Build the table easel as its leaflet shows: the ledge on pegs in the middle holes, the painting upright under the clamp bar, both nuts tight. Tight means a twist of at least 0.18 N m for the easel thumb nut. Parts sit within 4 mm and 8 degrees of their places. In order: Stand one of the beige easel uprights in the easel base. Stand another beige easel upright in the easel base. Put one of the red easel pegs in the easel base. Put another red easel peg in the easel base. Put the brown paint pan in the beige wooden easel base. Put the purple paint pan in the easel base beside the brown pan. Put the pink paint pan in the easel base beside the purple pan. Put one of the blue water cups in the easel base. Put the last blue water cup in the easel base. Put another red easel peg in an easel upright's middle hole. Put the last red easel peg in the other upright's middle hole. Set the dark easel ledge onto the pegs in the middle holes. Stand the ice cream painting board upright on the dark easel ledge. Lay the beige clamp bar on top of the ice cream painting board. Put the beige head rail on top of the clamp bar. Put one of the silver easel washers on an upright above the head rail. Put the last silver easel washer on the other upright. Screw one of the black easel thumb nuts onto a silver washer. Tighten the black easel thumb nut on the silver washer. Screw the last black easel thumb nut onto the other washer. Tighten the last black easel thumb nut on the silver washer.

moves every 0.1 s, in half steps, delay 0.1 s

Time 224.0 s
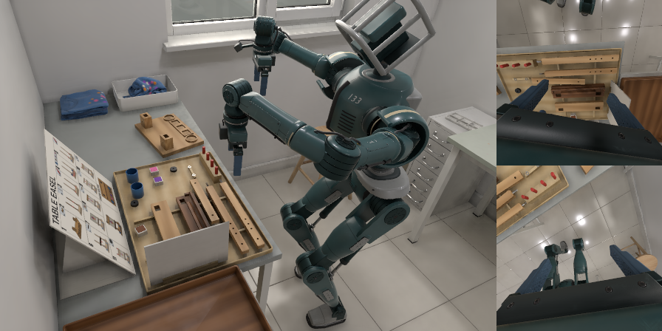C538 R518646557499600500483500598110e533625623 L497658460500600501516501401110e555618415

hold
B501498501
B504494505
B509488511
B514482516
B518477521
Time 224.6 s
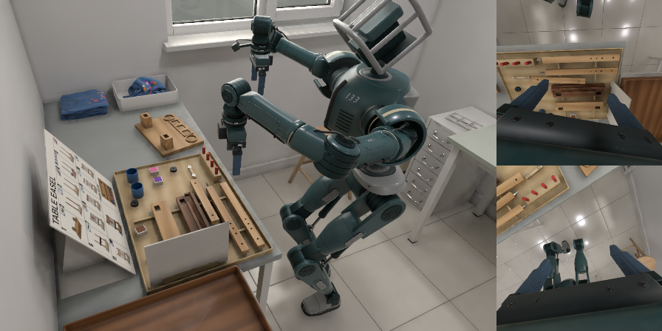C538 R513646558499600500480500598110e526625625 L495658461499600501519501402110e554618417

B522472525
B525469528
B527466530
B528465532
B528464533
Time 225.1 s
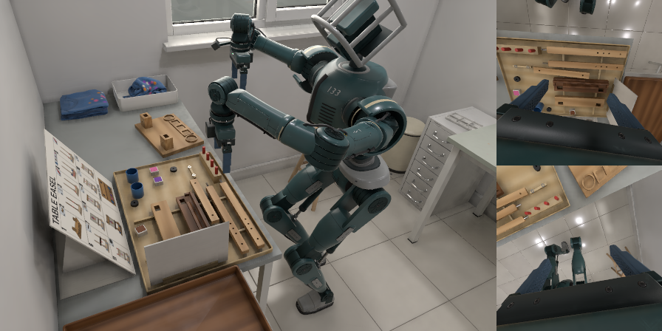C538 R494646561499600500470500595110e500625629 L486658463499600501529501404110e550618425

B528465532
B527466531
B525469528
B521472525
B518477521
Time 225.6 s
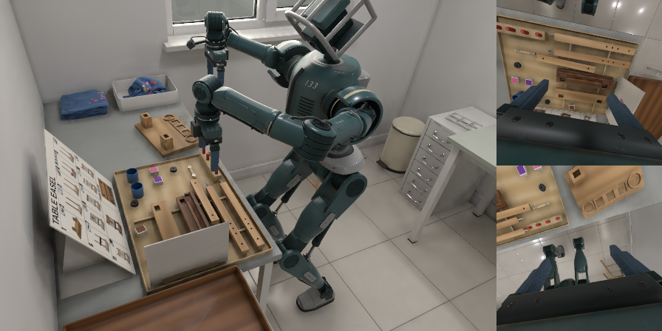C538 R474646562499600500460500592110e473625630 L477658463499600501539501408110e544618433

B514482517
B510488511
B505493506
hold
hold
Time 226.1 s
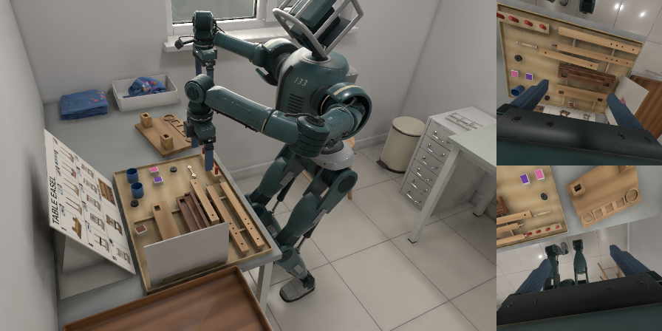C538 R467646561499600500456500590110e463625630 L474658463499600501543501410110e542618435

hold
hold
hold
R504504488500506498497e500490494 L512498494506496498500
R510510474500512496492e500480488 L524494488514490498500
R518516460500518494500e498470482 L538492480520484496500
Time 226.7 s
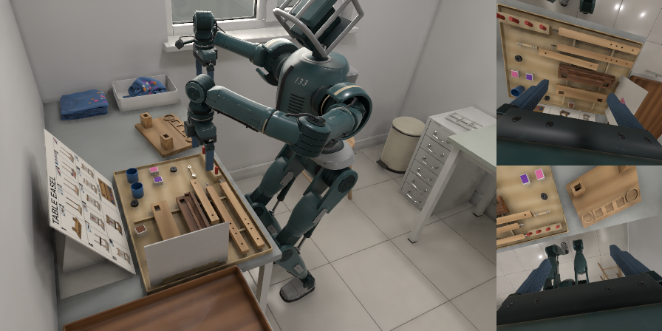C538 R468647560500600500459500591104e463623629 L475658463500600503544503410110e545619434

R522520452500522492495e498464476 L546490474526482496500
R522520448498524490500e500462472 L550492474528480496500
R522520446498524490495e498472468 L550494474528480494500
R524518446498524490500 L550492474528480494500
R524518448500524490494 L550488474528480494500
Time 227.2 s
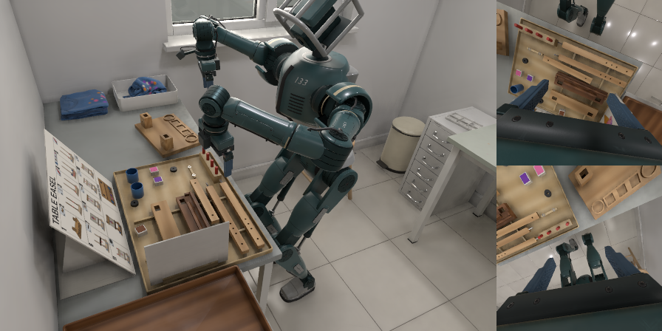C538 R473652547508600499478503598092e462615620 L487656456501596527559521422110e559623426

R522520448500524490500 L550488474528480494500
R520520446498524492495 L550488474528480494500
R522520446498524492500 L550488474528480494500
R524520446498524490495e496500458 L550486472528480494500
R522522446500524490500 L550486472528480494500
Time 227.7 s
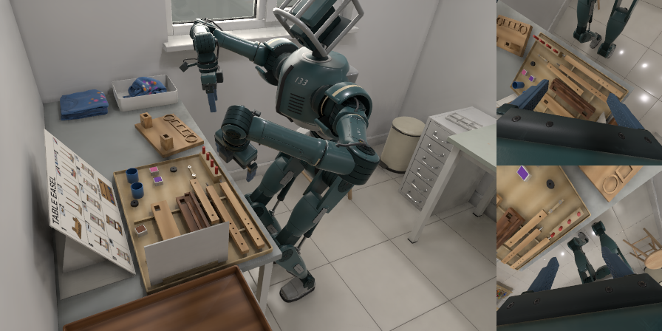C538 R479657533515599496501504600077e460616609 L501653449498586550573536442110e575628422

R520522446500524490495 L550488472528480494500
R520520446498524492500 L550486474528480496500
R520520446498526492494 L548488476528480496500
R520518446498526490500 L542488478528482494500
R522518446498524490495 L536490480528482494500
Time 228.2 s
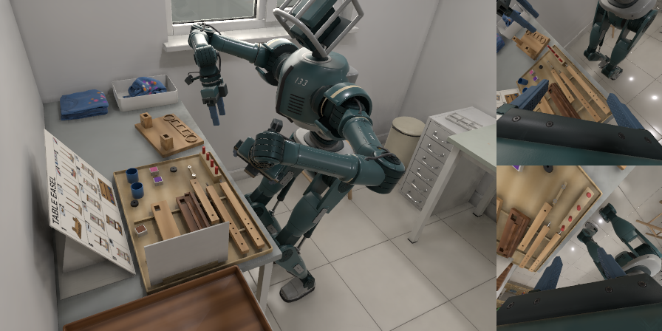C538 R484662520522597492521503598065e460617600 L513650443491573568583544465110e588632421

R522518446498524492500 L532492486528480494500
R522520444498524492496 L530494492528480494500
R520522442498524492500e504504458 L526494498528480494500
R520526440498524492496 L522494500528480496500
R522528438496524492500 L522494502528480496500
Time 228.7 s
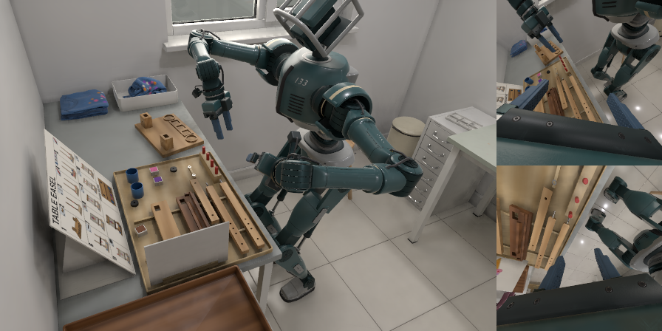C538 R489667505527595486543501590056e460620588 L522648439480554582589545492110e600635423

R522528436496524492497 L520494502528480494500
R524526436496524494500 L520494500528480494500
R524528436494524496497 L520494500528480494500
R524530436494524496500 L522496500528480496500
R522532434494524496497 L520494500528480496500
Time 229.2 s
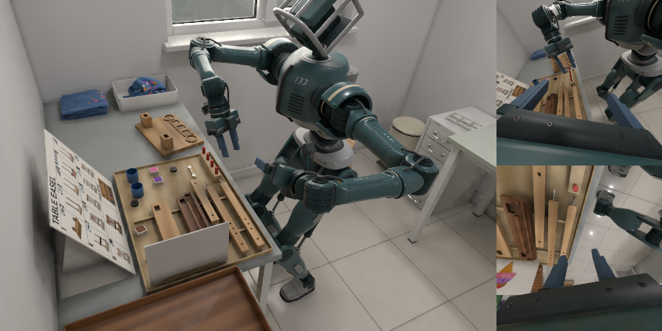C538 R495674489529593477561501579046e463623576 L528647440466533588590540519110e612636426

R522530434494524496500 L520494498528480494500e544508520
R522528434494522496497e522508454 L522494498528480494500
R522528434494522496500 L522494498528480496500
R522526434494522496497 L520494498526480496500
R522530436494522496500 L520496498528480496500
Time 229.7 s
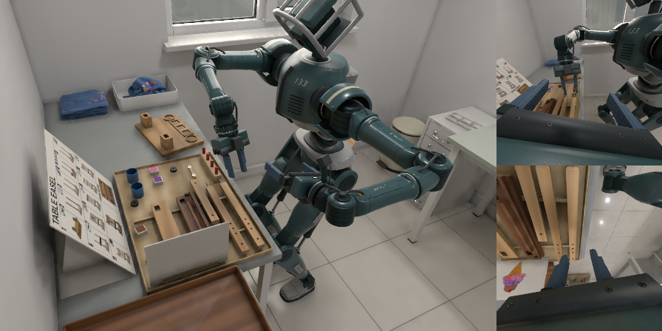C538 R502683470526590466578501563037e470627561 L534646440449511585584526547110e626636433

R520532436494522496497 L520496496528480494500
R522536440494522496500 L522496494528480494500e540502528
R522538444496520496500 L520494496526482496500
R516542460496516498500 L518494496524484496500
R510542474496510498500 L516496496520486496500
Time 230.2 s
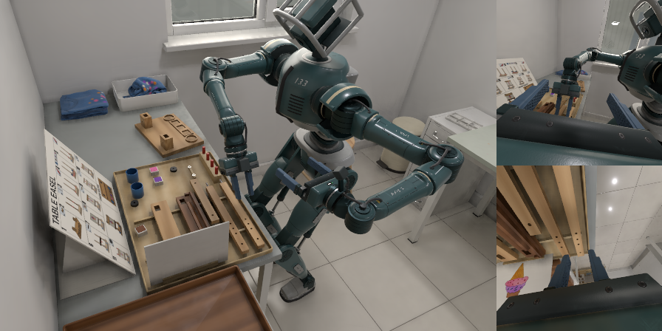C538 R507691456523588458588500548034e476632551 L539645439436495577576510564110e634636439

R502536490498504500500 L512498498516488498500
R498528496500502500503 L508498498512492498500
R498516500 L506498498
R500506500500500500496
R500500500
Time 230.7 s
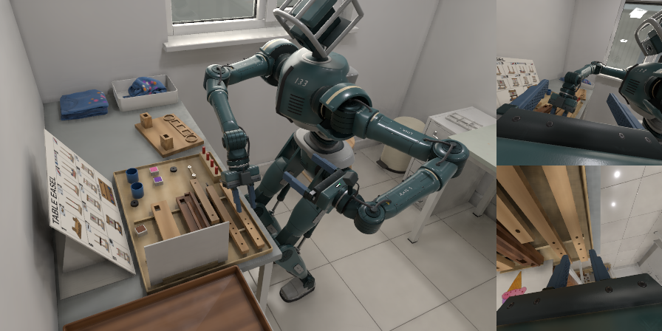C538 R508700452522587456590500544036e479636549 L542644439429486569570500571110e639635444

hold
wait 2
R500508502
R500518502
R498530502
R500536502
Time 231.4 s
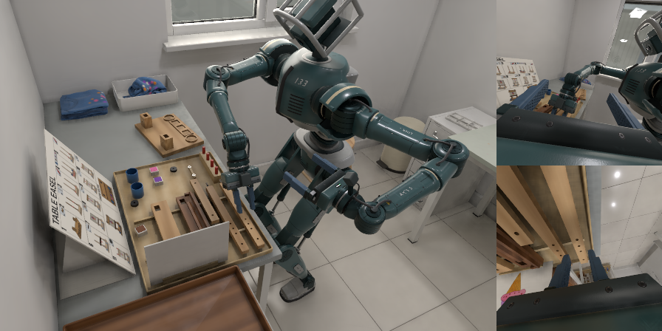C538 R508701453521587456590500544033e479637549 L542644439429487569570500571110e639635444

R500542504
R500542504
R500536502
R500528500
R498522500
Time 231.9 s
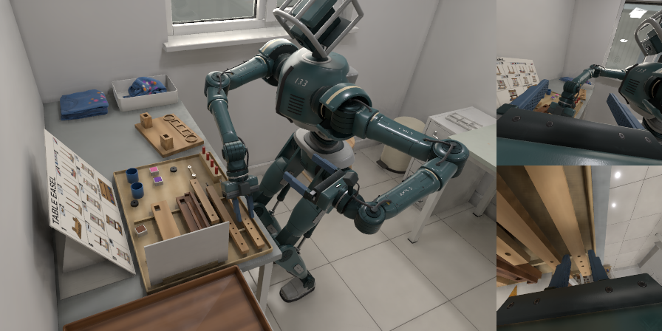C538 R508712453522587456590500544033e479644548 L542644439429487569570500571110e639635444

R498516500
hold
hold
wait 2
L500500500500498500500
hold
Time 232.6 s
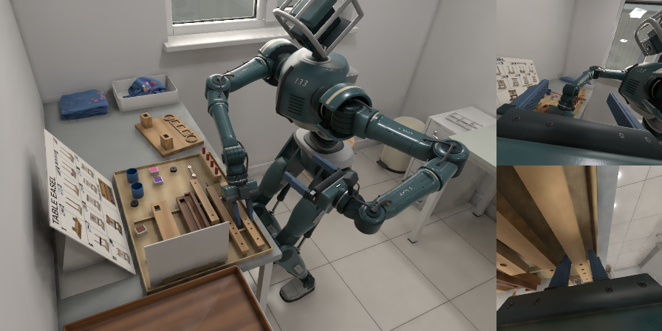C538 R508715453521587456590500544033e480645548 L542644439429487569570500571110e639635444

hold
hold
R500502500500500500467
hold
R500500500
hold
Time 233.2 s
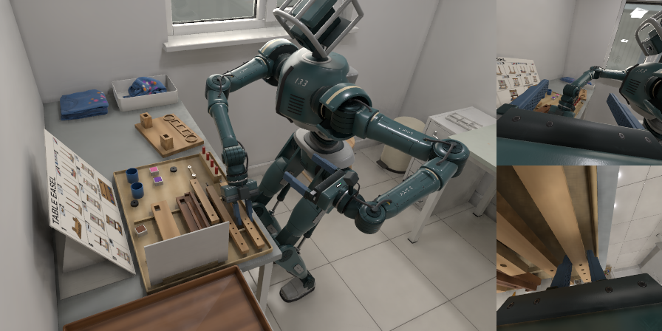C538 R508715453521587456590500544024e480645548 L542644439429487569569500572110e639635444

hold
hold
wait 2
R500480500
R500460500
R500436498
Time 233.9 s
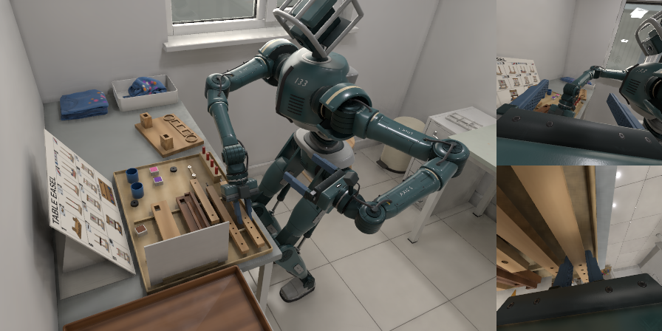C538 R508711453521587456590500544023e479643548 L542644439429487569569500572110e639635444

R500422500500498502500
R496416508502496506500
R490418520502492510500
R482430536504488514500
R474446550506484520500
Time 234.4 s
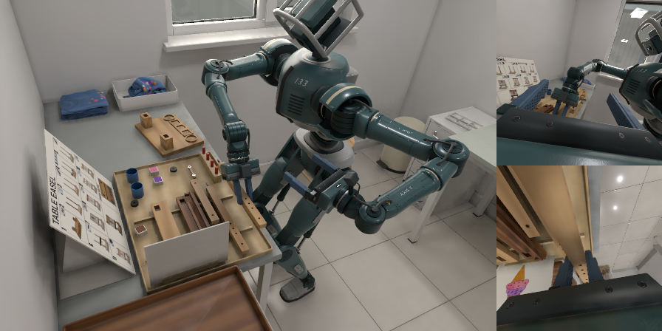C538 R506691457518589458587506549023e476629552 L542644439429487569569500572110e639635444

R472462556506482522500
R472472558506480524500
R472478558508480524500e486454534
R472478558508480524500 Le500504500
R472478558508482524500
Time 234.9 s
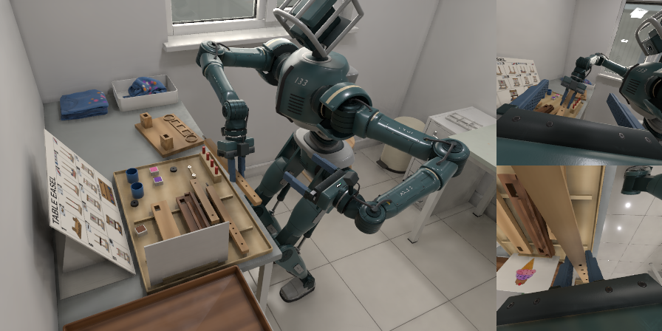C538 R498682472505593465574520564023e471617562 L542644439429487569570500572110e639635444

R472478558506482524500
R472472558506480524500
R470472558508480524500
R470474558508482524500e498458540
R472476556506482524500
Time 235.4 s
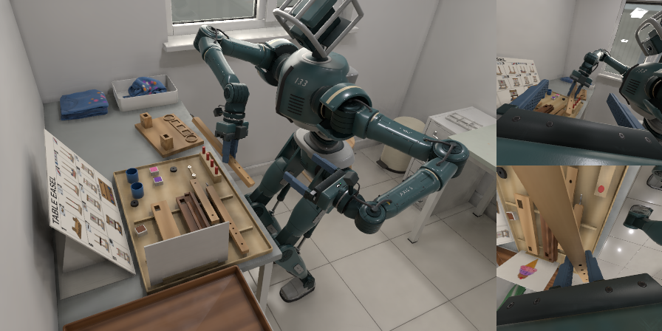C538 R491676487489595469556531576023e469608573 L542644439429487569569500572110e639636444

R472478558506482524500
R472478558508482522500
R470476556508480524500
R466476558506480524500
R462478560506482524500
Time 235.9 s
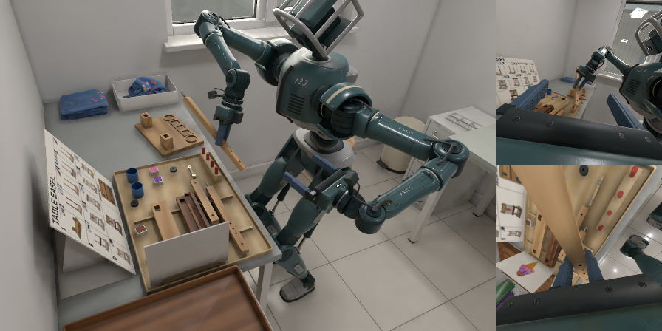C538 R484670500476593471537536586023e469601583 L542644439429487569569500572110e639635444

R456482562506482522500e502478562
R450486564508482524500
R448488566506482524500
R446490566506482524500
R442490566506482522500
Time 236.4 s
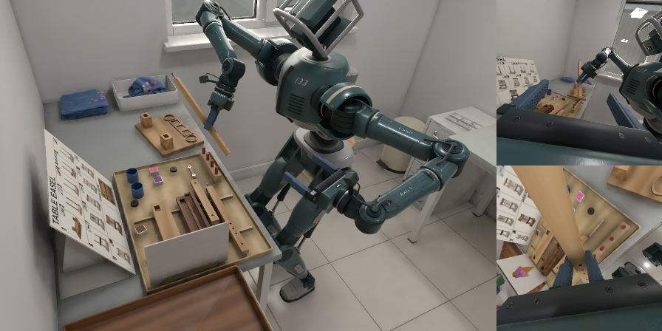C538 R470666519460586470511537592023e468597605 L542644439429487569569500572110e639635444

R442488566506482522500
R444488568506484522500e512508584
R444488568506484524500
R442488568506482524500
R442490568508482522500
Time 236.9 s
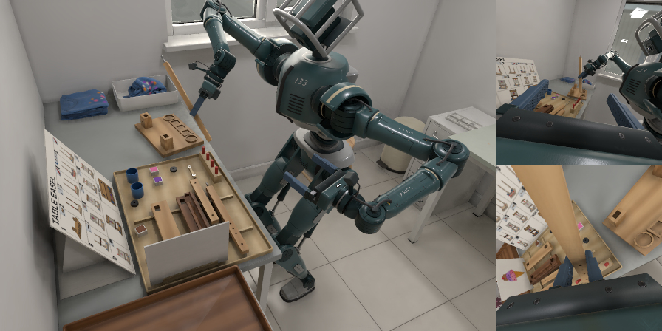C538 R457663534449579467491533594023e470600623 L542644439429487569569500572110e639635444

R444490568506484522500
R444488568506484524500e534536588
R446488568506482524500
R448488568506482522500e540564584
R446488568506482522500
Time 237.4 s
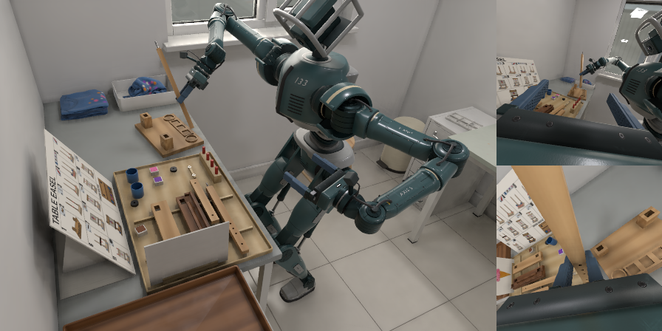C538 R441660554439569461467523592023e479614651 L542644439429487569569500572110e639635444

R444488566506482524500
R444486564506482524500
R444488564506482524500
R444490566506484522500
R442492566506484522500
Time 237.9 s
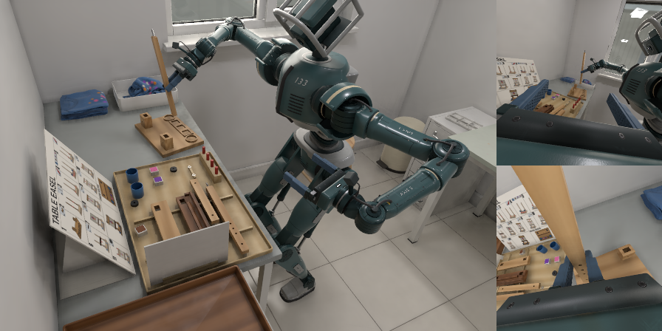C538 R428658569433558454450511586023e490627664 L542644439429487569569500572110e639635444

R440494562506484522500
R438506556504488518500
R436518550502490512500
R434532540502494508500
R432540532
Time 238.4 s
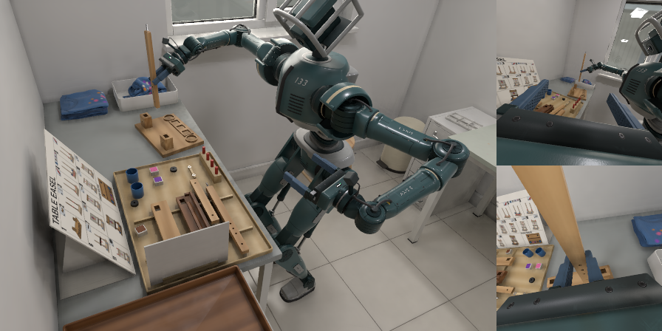C538 R410661585431549448440500580023e497637670 L542644439429487569569500572110e639635444

R442542522502498502500
R454538516
R474532510 L500500500
R492526504
R500516500
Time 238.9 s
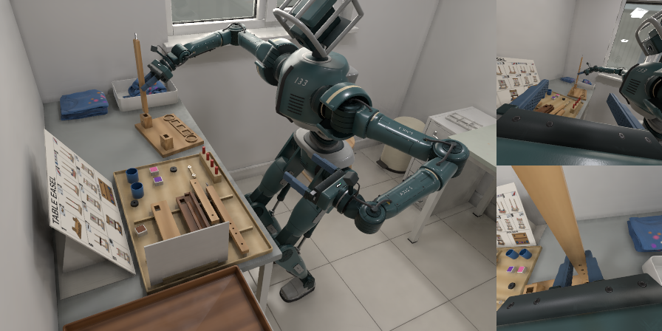C538 R399670589431549447439499579023e493634667 L542644439429487569569500572110e639635444

hold
hold
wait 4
R500502500
R498506498498502502500
R498508498
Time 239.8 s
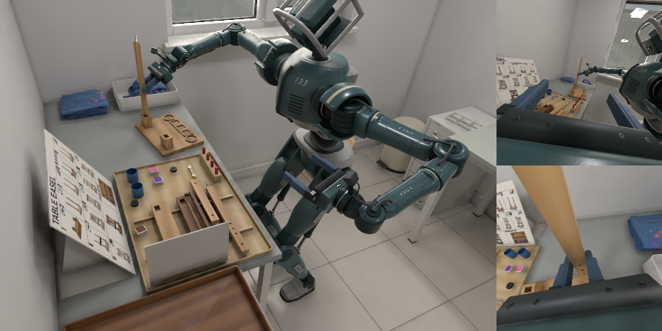C538 R400671589431549447439499579023e493634667 L542644439429487569569500572110e639635444

R500510498
R500510498
R498510498
R500510500
R498514500
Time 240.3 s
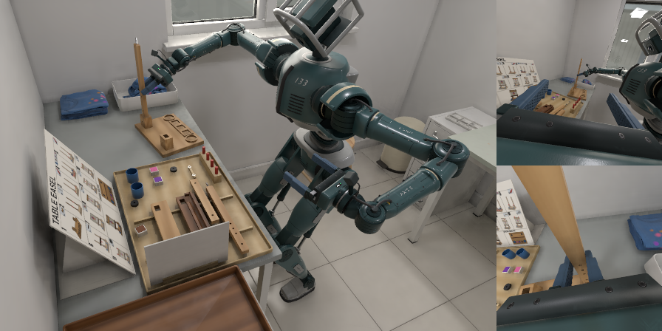C538 R399673588430548448440498580023e492634667 L542644439429487569569500572110e639635444

R498520500
R500514498
R500508500500500500500
R500508500
R500510500
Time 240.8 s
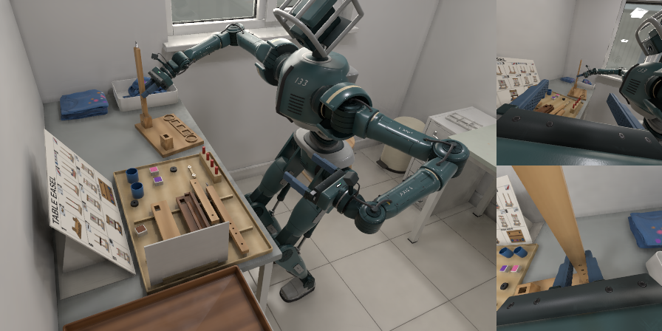C538 R399677588430549448440499580023e492634666 L542644439429487569569500572110e639635444

R500512500
R500512500
R500512500
R502512500
R502510500
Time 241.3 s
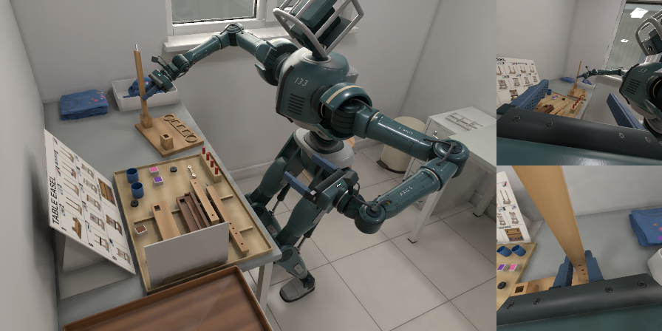C538 R399680588430549448440499580023e491634666 L542644439429487569569500572110e639635444

R502510500
R502512500
R502512500
R502512500
R502512500
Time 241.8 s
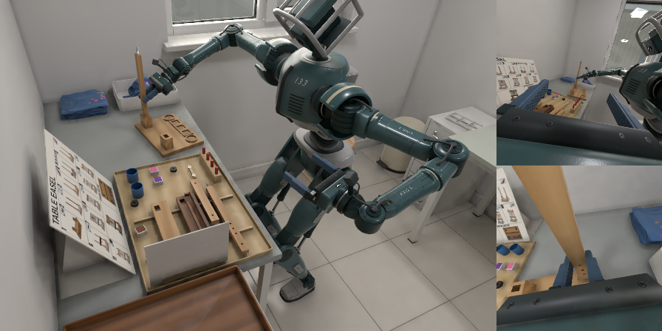C538 R399683588430548448440499580023e491635666 L542644439429487569569500572110e639635444

R500512500
R500512500
R502512500
R502510500
hold
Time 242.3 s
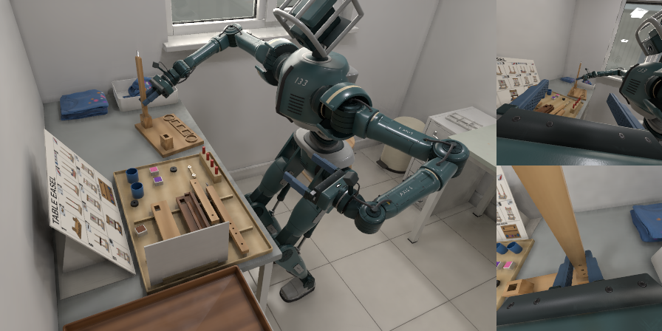C538 R399686589430548448440499580023e490635665 L542644439429487569569500572110e639635444

hold
R500502500500500498515
R500502500500500498514
hold
hold
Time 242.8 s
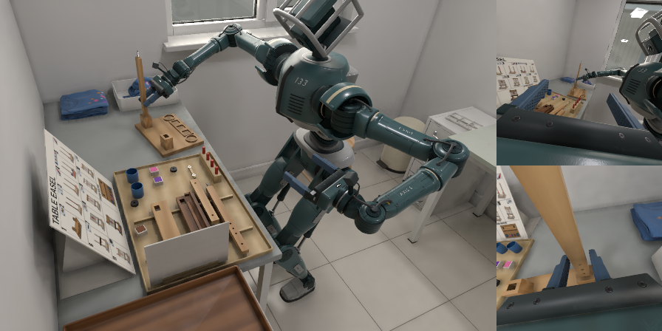C538 R399686589430549448440499580037e490635665 L542644439429487569569500572110e639635444

hold
hold
R516488512
R534474524
R556462530500502498500
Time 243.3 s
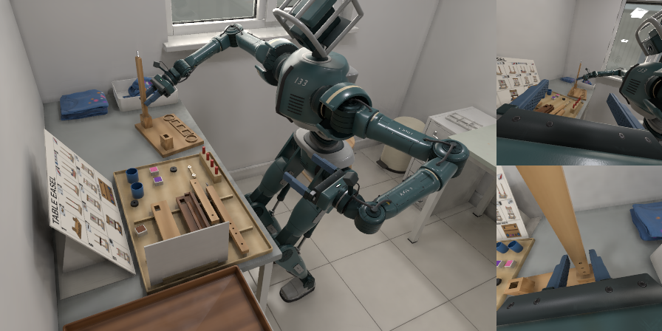C538 R403684591430549448440499580037e494637668 L542644439429487569569500572110e639635444

R570454522500504494500
R578452498498510488500
R578456474494514482500
R574464452494518478500
R568468440494520474500
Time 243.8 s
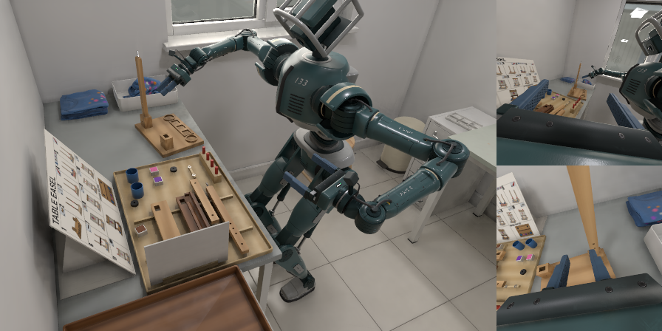C538 R422672589432556453448508585037e506642674 L542644439429487569569500572110e639635444

R564472434494522474500
R562472434494522474503
R562470432492520474500
R562470430492520474495
R562474428494520472500
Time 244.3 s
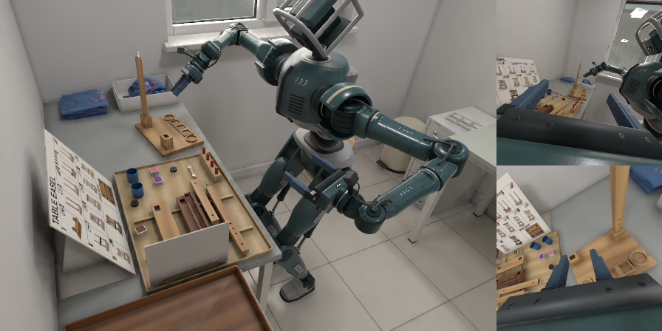C538 R437665573437567461467522592040e495634668 L542644439429487569569500572110e639635444

R560478426494520472500
R556486424492522472500
R550494420492522472500
R546504418492520472500
R542510418492520472500e451452404
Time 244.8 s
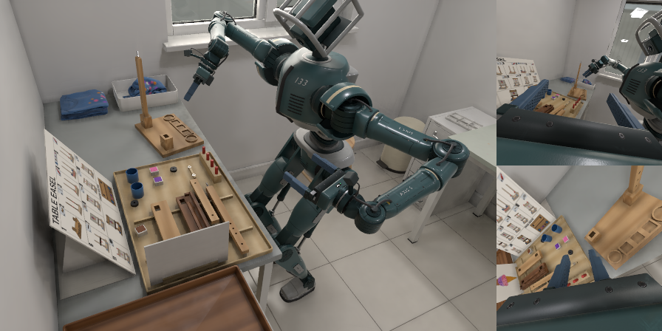C538 R451661553449580468492533594035e476618650 L542644439429487569569500572110e639635444

R542514418494522472503
R542514416494522474500
R542516414492522474497
R542514414492520472495e481486408
R540512414492520472500
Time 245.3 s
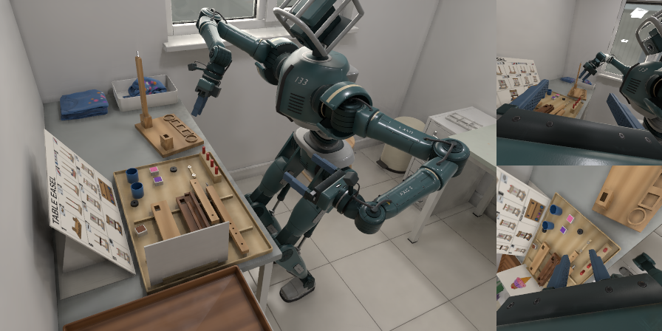C538 R463665529466590472522537590033e464608618 L542644439429487569569500572110e639635444

R538510416492522474500
R540512414492522472500
R542514414492520472500
R542514414492520474500
R540514416492522474500e502512424
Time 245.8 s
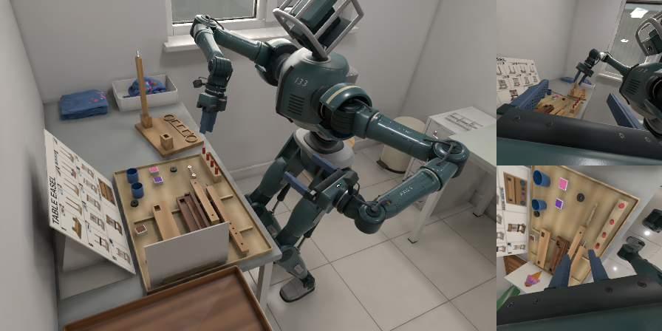C538 R474668507483594472548533581033e462610595 L542644439429487569569500572110e639636444

R540516414492522472500
R540518412492520474500
R538526410492520474500
R536534412492520476500
R532542412492518476500
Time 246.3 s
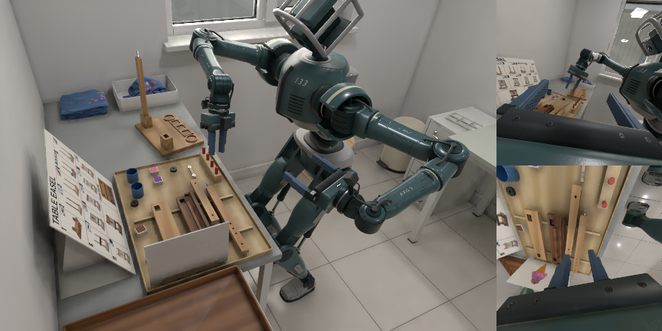C538 R483673486499595468568524569033e464615579 L542644439429487569569500572110e639636444

R528544414492518478500
R526546414492518478500
R526546414492518478500
R526546414494518478500
R526546418494518478503
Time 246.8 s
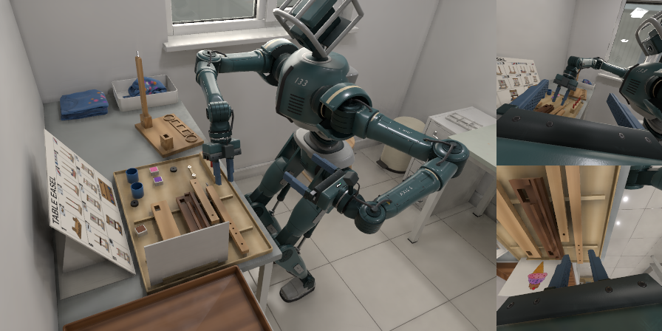C538 R491685463513592462582511555033e470628561 L542644439429487569569500572110e639636444

R526554424492516480500
R522564434494514484496
R514568456496510490500
R506566476
R500554492498502500500
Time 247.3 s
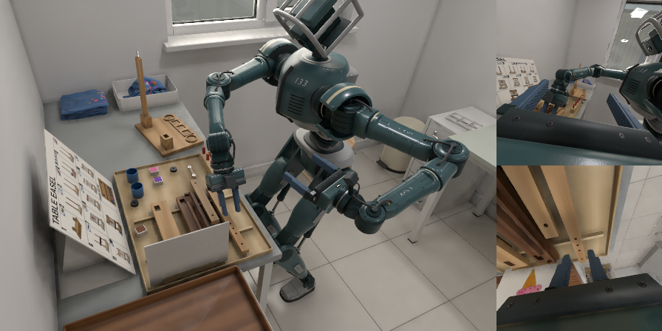C538 R497703447522587457589500545032e481645546 L542644439429487569569500572110e639636444

R498542498
R498522500
R500508498
hold
R500500500
